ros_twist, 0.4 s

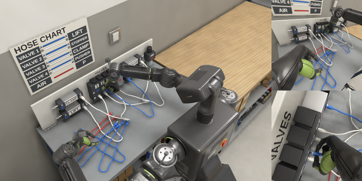R 668 65 98, 39 61 -69, -3 -74 -67, 3, tips 15 33 106, 20 57 109, 7 45 63, -10 43 55, -22 42 51. L 362 344 184, -17 -65 -74, -97 26 0, 14, tips 15 -27 125, 15 -68 125, 6 -44 75, -10 -40 66, -21 -39 59. Base. Camera -284 616 1147, 55 -46 -70, -67 -74 -4

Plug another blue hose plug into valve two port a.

right_twist: {linear: {x: 0.003, y: -0.002, z: 0.010}, angular: {x: 0.00, y: 0.00, z: -0.01}}
right_gripper: {position: 0.000}
right_thumb: {thumb_x: 0.002, thumb_y: 0.010, thumb_z: -0.006}
right_index: {index_x: 0.003, index_y: -0.008, index_z: -0.005}
right_middle: {middle_x: 0.000, middle_y: 0.000, middle_z: 0.000}
right_ring: {ring_x: 0.000, ring_y: 0.000, ring_z: 0.000}
right_little: {little_x: 0.000, little_y: 0.000, little_z: 0.000}
left_twist: {linear: {x: 0.000, y: 0.000, z: 0.000}, angular: {x: 0.00, y: 0.00, z: 0.00}}
left_gripper: {position: 0.014}
left_thumb: {thumb_x: 0.000, thumb_y: 0.000, thumb_z: 0.000}
left_index: {index_x: 0.000, index_y: 0.000, index_z: 0.000}
left_middle: {middle_x: 0.000, middle_y: 0.000, middle_z: 0.000}
left_ring: {ring_x: 0.000, ring_y: 0.000, ring_z: 0.000}
left_little: {little_x: 0.000, little_y: 0.000, little_z: 0.000}
cmd_vel: {linear: {x: 0.000, y: 0.000}, angular: {z: 0.000}}
